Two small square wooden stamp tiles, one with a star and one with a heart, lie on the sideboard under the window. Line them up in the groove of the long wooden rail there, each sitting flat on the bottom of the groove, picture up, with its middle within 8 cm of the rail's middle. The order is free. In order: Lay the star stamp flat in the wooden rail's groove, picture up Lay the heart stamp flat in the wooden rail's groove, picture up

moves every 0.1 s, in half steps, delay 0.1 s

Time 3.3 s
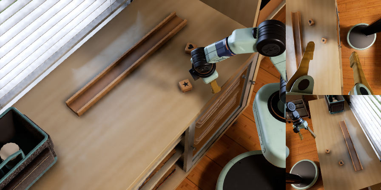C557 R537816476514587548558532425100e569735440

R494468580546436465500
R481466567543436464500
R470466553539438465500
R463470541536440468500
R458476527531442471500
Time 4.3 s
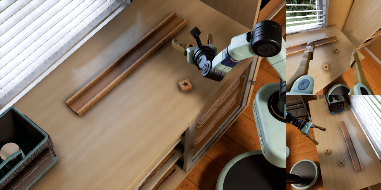C557 R524804497477545586597503525100e566736441

hold
hold
hold
hold
R500506500
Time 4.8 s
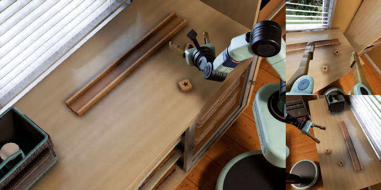C557 R522804497473544586595500530100e566736441

R500516500e500516500
R500526500e503528500
R500534500e504536499
R500542500e500540500
R500550500e494546502
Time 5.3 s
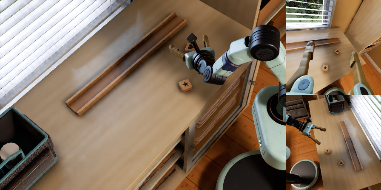C557 R522811497473544586595500530100e566744441

R500552500e491546502
R500546500e496542501
R500538500e503538500
R500538500e503540500
R500542500e500542500
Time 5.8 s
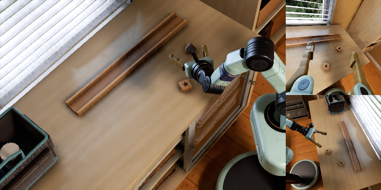C557 R522823497473544586595500530100e565755441

R500544500e498542501
R500540500e500540500
R500538500e503538500
R500540500e501540502
R500540500e501540502
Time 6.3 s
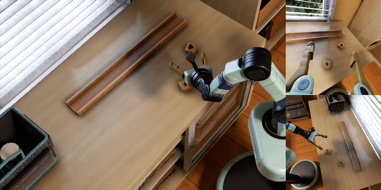C557 R522834497473544586595500530100e565766441

R500542500e500540500
R500540500e503540500
R500540500e503540500
R500540500e503540500
R500542500e500542500
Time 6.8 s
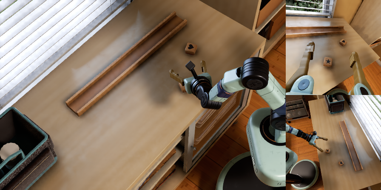C557 R522845497473544586595500530100e565777441

R500542500e500542500
R500544500e500542500
R500542500e501542502
R500540500e503540500
R500536500e504538499
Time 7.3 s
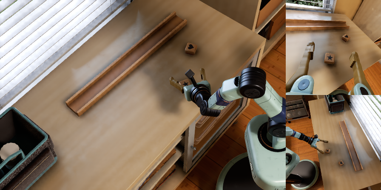C557 R522857497473544586595500530100e565789441

R500528500e510534500
R500518500e509524498
hold
hold
hold
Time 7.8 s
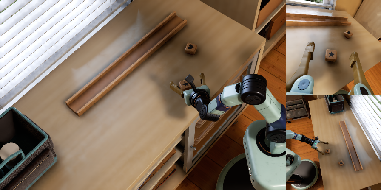C557 R522862497473544586595500530100e567794441

hold
R499512508500498500476
R497522515
R495534516
R494540512
